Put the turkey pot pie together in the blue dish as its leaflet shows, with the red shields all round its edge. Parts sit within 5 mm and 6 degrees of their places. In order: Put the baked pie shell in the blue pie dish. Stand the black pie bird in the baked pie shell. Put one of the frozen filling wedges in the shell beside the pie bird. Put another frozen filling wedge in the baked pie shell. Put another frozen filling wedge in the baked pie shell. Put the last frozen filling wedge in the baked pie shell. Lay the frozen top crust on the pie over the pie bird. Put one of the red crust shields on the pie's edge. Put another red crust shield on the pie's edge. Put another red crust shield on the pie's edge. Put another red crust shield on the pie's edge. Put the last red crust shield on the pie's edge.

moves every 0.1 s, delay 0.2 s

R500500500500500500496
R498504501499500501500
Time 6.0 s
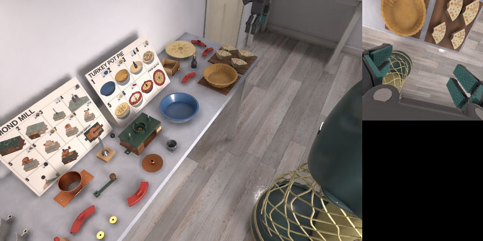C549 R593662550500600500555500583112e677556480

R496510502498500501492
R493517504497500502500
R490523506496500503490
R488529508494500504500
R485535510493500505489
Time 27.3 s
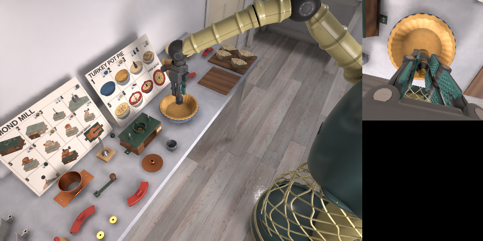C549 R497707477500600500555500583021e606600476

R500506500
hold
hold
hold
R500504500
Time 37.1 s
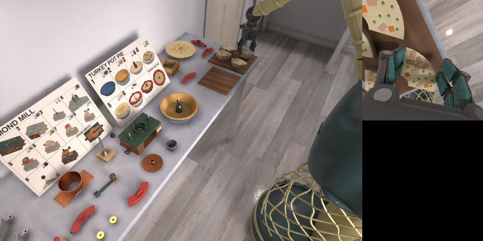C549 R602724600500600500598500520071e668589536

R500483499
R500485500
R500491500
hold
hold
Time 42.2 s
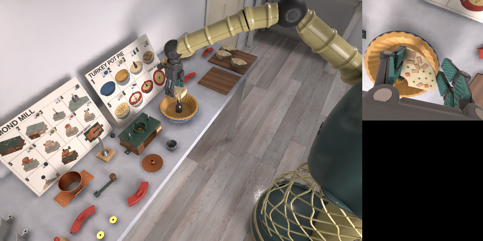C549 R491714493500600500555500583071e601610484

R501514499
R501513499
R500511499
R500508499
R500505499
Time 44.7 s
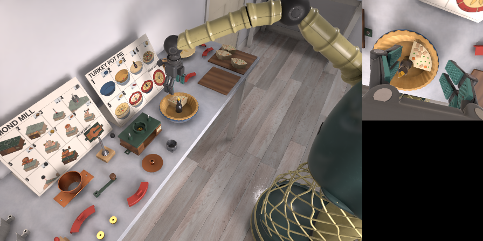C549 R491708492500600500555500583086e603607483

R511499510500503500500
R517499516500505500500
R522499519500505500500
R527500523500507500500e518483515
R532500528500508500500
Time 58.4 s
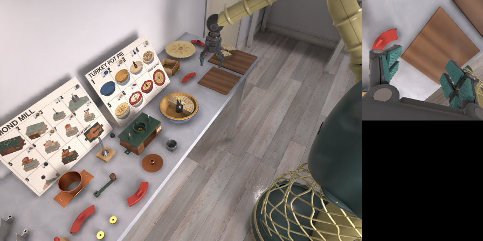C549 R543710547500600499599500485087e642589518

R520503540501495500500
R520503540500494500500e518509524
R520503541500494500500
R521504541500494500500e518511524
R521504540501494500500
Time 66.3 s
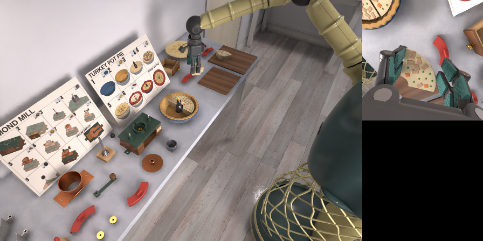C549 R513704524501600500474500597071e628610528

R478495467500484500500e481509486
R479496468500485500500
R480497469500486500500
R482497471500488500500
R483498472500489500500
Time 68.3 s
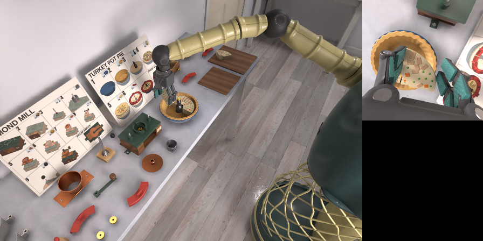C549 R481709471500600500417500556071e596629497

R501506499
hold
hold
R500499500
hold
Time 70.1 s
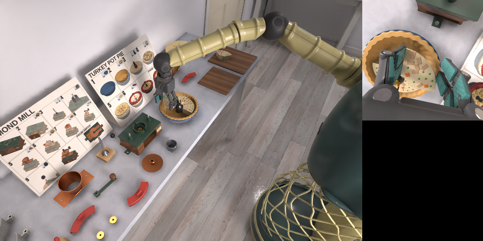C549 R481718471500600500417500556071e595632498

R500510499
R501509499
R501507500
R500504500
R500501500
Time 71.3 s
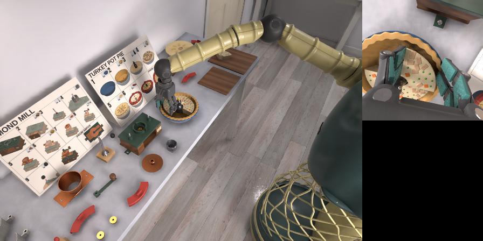C549 R481724471500600500418500557077e594634498

R500496500
R500489500
R500481500
R500475499
R500472499
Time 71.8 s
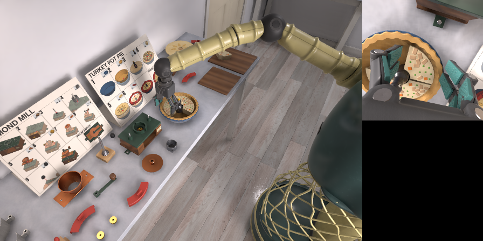C549 R481721471500600500418500557086e595632498

R500471499e504490499
R501478499
R501489501
hold
R499500500
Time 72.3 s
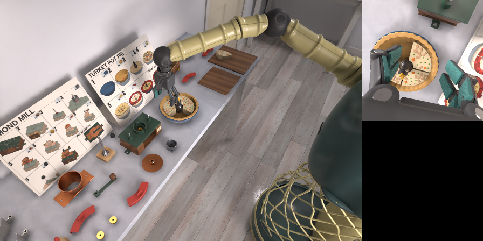C549 R481707471500600500418500557086e597627497

hold
R502500503
R507500509500501500500
R512499516500503500500
R516499523500504500500
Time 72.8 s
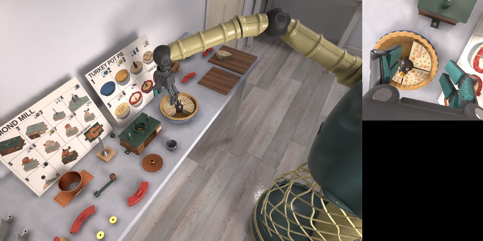C549 R482707472500600500418500557086e597627499

R520500529500504500500
R524500534500505500500e522490529
R526499537500506500504
R527499538500506500500
R527499538500506499500
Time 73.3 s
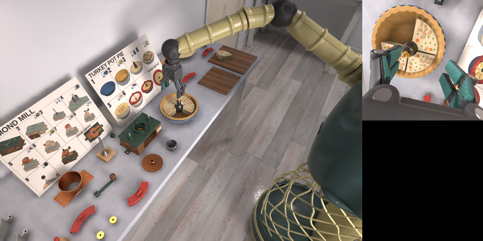C549 R492707487500600501423499564086e608620512

R528499538499506499500e526492528
R528500538500506499504
R528499539500506500496
R527498538500506500500e527494525
R527499538500506499500
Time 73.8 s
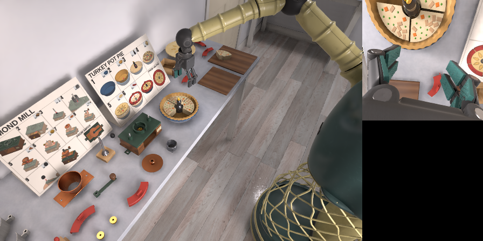C549 R507707508500600500431500572087e623614526

R527501539500506499500
R527501538500506500500e527497521
R528501538500506500500
R528502539500506499505
R527502539500506499500e525500519
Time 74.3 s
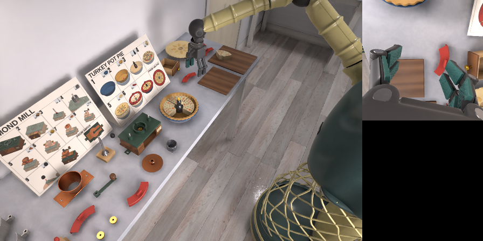C549 R522707530499600500440500580087e638612539

R527502538500505500496
R528504539501505500500
R527504539501506500500e525502516
R527504538500506499500
R528504538500505499500
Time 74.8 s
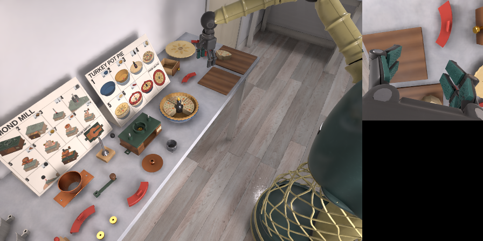C549 R537709552499600500448500586088e652613549

R528505538500505500500e525504514
R528505537500505500500
R528506538500505499500e523507513
R528506538501506499500
R527506537501506500500
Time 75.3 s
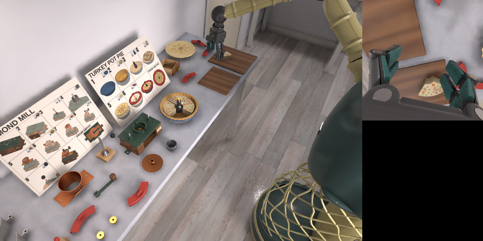C549 R552712573500600500457500590088e666615557

R526505536500505500500e521508512
R523505533500504500500
R520505529501504500500
R515504522501504500500
R511502515
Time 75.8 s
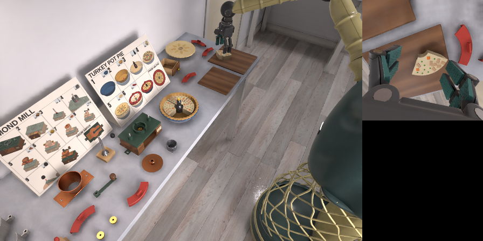C549 R566716593500600500466500594088e676619562

R507501509500501499500
R503500504e502504502
hold
hold
hold
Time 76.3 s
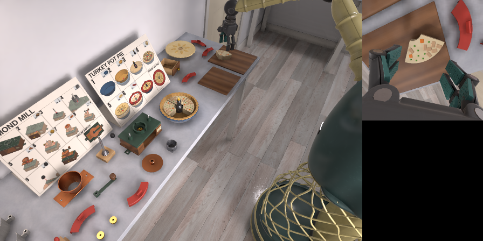C549 R570717599500600500469500595088e678621564

hold
hold
hold
R499499499
hold
hold
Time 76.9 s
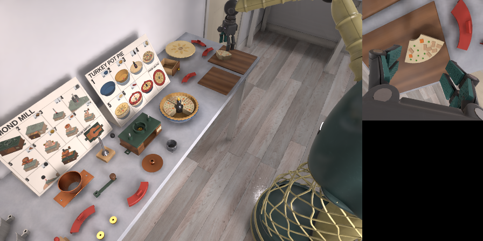C549 R570717599500600500469500595088e678620564

hold
R500505499
R500511498
R500516498
R501518499
R501518498
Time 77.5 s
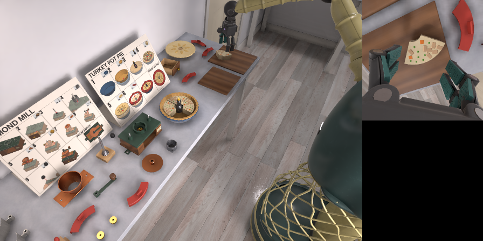C549 R570720599500600500469500595088e677622564

R500517498
R500513498
R500510498
R500505499
hold
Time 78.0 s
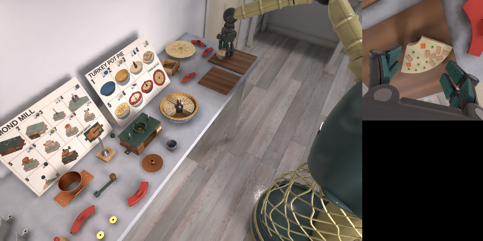C549 R570729598501600500469500595088e675624565

hold
R500499499500500500478
hold
hold
hold
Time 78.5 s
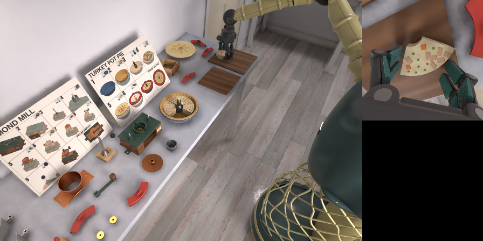C549 R570729598500600500469500595072e675625565

hold
hold
R500494499
R500487499e505496500
R499481499
R499479499
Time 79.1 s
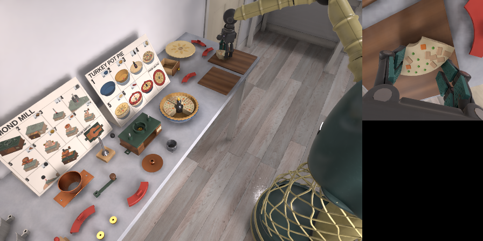C549 R570727598500600500469500595071e676624565

R498480497500501500500
R497482495
R496487491500505500500
R494491487500509500500
R490493482500511500500e493492493
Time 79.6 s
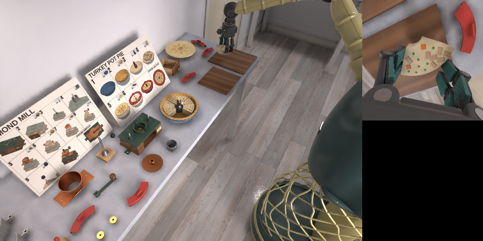C549 R569718596500600500473500596071e677619563

R487494477500513500500
R487496474500515500500
R486496472500516500500e488487489
R486495471500517500500
R486494470500517500500
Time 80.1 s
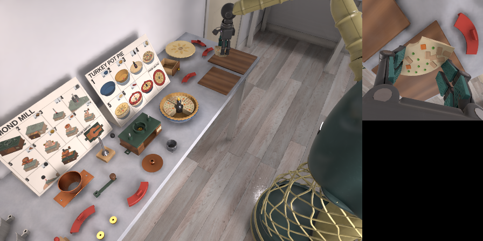C549 R562716584500600500499500600071e671613558

R486495470500516500500e487488486
R486495470500516500500
R486496471500517500500
R485495472500517500500
R485495471500517500500e484489484
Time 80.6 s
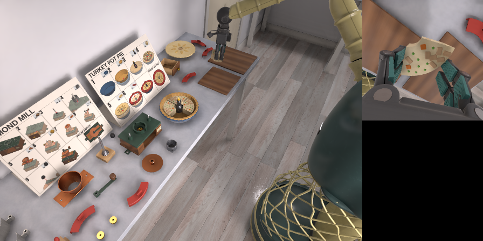C549 R555713568500600500531500595071e663606549

R485495471500517500500
R486496472500516501500
R486496471499516501500
R486495470499517500500
R485494470500517500500e483489479
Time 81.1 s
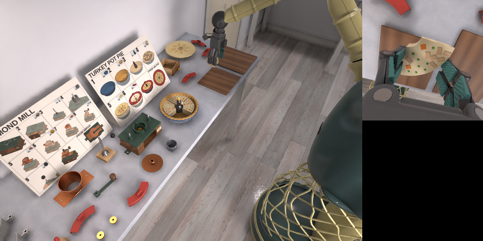C549 R547711552500600500559500581071e654599539

R485494471500517500500
R485495471500517500500
R485495471500516500500
R485495471500516500500e484492477
R486495471500517500500
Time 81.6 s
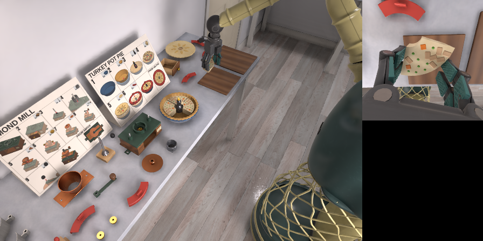C549 R539709536500600500582500557071e644593526

R486496471500517501500
R485496471500516501500e485493476
R485495471500516500500
R485495472500517500500
R485496471500517500500e485495474
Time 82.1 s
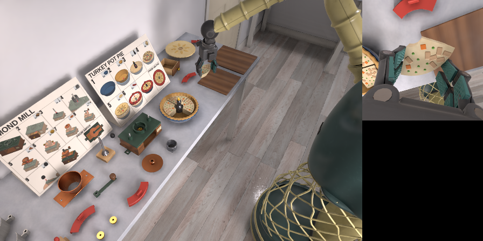C549 R531707520500600500596500529071e635589512

R486496471500516500500
R486496471500516500500
R486495471500517501500
R486495471500517501500
R487495473500516500500e488499475
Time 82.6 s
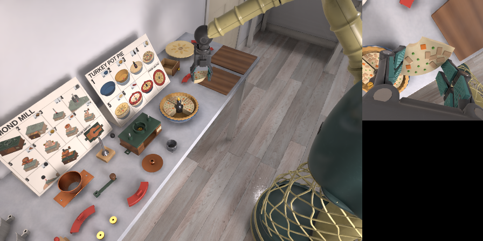C549 R523705504500600500600500496071e627587496

R487496474500515500500
R486497474500513500500
R485497473500511500500
R483498473500509500500
R482500473500509500500e487507481
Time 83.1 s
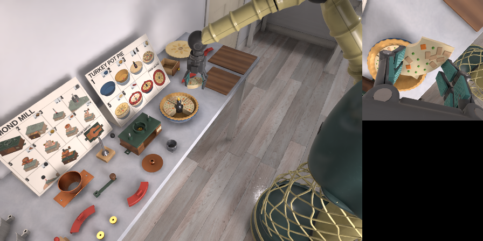C549 R516703489500600500595500470071e620587481

R482500473500509500500
R482499473500508501500
R482499471500508501500e487508483
R481500471500509500500e488512494
R481501472500509500500e488514503
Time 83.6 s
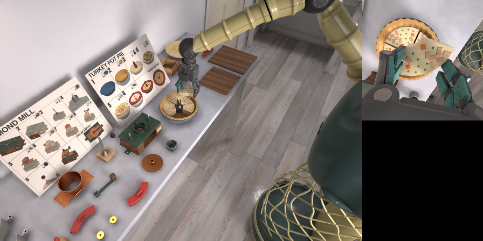C549 R506703474500600500589500454071e613591470

R483501474500508501500e489514507
R487503478500507501500e490513506
R490507484499506500500
R493513491499503500500
R496516495
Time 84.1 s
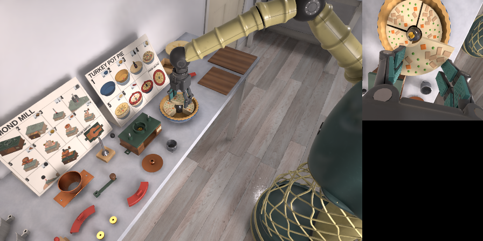C549 R498705461500600500581500442071e607598471

R499518498
R500519500e494508502
R500517501e495508506
R500512501e497506508
R501505500
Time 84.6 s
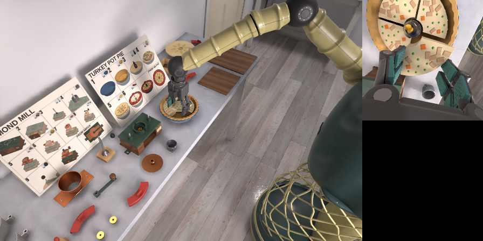C549 R496715460500600500581500441071e603603472

R501501500
hold
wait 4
R501499500
hold
R501499500500501500500
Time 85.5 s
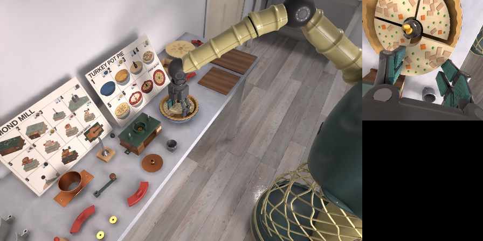C549 R496716460500600500581500441071e603604473

R500499500
hold
R500502501
R500506501
R500509500
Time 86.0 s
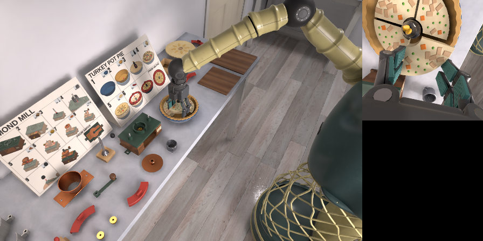C549 R497716460500600500580500441071e603604473

R500510500
R500510500e497505502
R500509500
R500508501
R500506500
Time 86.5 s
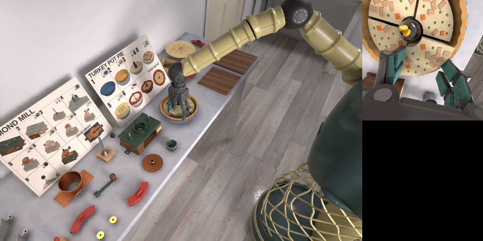C549 R496722461500600500580500441071e601606473

R501504500501501500500
hold
hold
R500501500500499500500
hold
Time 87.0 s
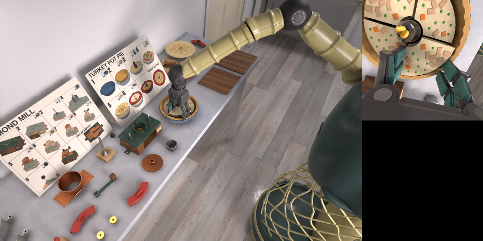C549 R496724461500600500580500440071e601607473

hold
R500501500501500500514
hold
hold
hold
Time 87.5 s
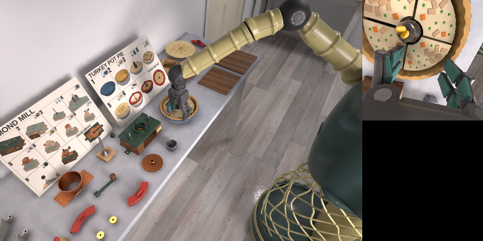C549 R496724461501600500580500440086e600608473

R500496499
R500492499
R500486499
R500481500
R500478500e507491504
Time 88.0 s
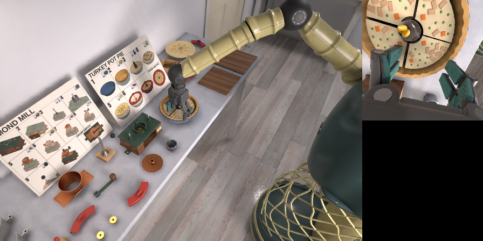C549 R496721461500600500580500440086e601606472

R500476501
R500475501
R500476500
R501482499
R500491500
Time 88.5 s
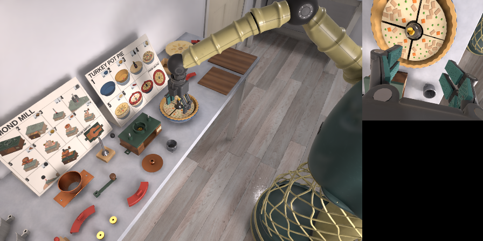C549 R496708461500600500580500440086e605601473

hold
R500501500
hold
hold
R501498507500500502503
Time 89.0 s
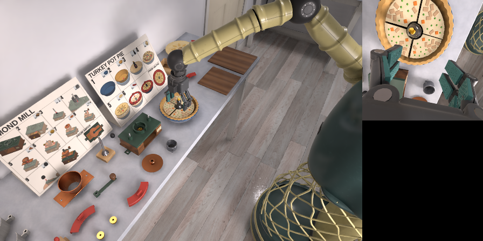C549 R496706461500600500580500440086e606600472

R501497514500500505495
R502495522499500507500
R504494529499500509488e518488525
R505493536499500512500
R506493541499500514495
